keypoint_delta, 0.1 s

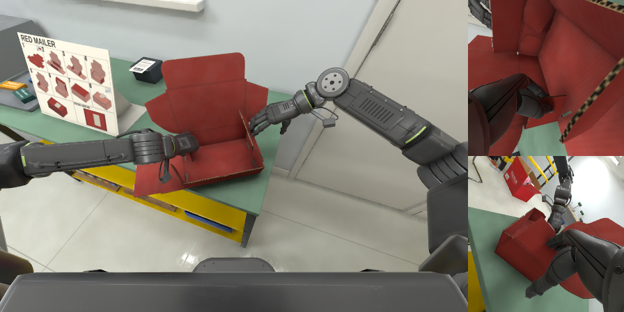R 105 395 372, -23 96 13, -96 -20 -21, 81, tips 13 -10 103, 18 87 105, 4 90 106, -11 90 102, -24 88 86. L -157 477 359, -27 86 43, -87 -3 -49, 0, tips 13 -34 104, 18 -44 106, 5 -43 105, -10 -43 102, -22 -41 91. Base. Head 0 54. Camera 1282, 0 81 58, 100 0 0

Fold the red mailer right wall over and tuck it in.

R497515498476503497481485496t500500501i500502500m499500500r500499500l500500500 L501502499496499500504499504t503467480i497525485m500508496r500502499l501501500 B500500500 E500500
